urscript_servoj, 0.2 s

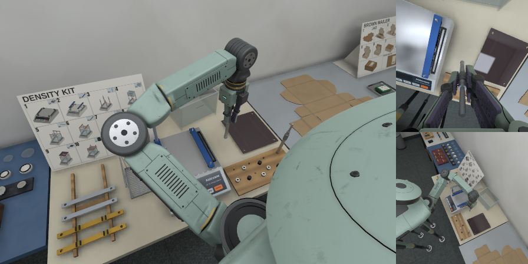R joints -24 114 70 109 60 99 -98, 550 -254 1012, 0 0 -100, 9 -100 0, 14. Torso joints 604. Base. Camera 207 156 1542, 51 -40 -76, -60 -80 1
servoj([-0.4169, 1.9936, 1.2140, 1.9090, 1.0478, 1.7319, -1.7086])
rq_move(226)
set_torso([0.604])
set_base([0.000, 0.000, 0.0000])

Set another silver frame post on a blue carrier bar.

servoj([-0.4764, 2.0187, 1.2343, 1.8461, 1.0422, 1.7451, -2.0066])
rq_move(255)
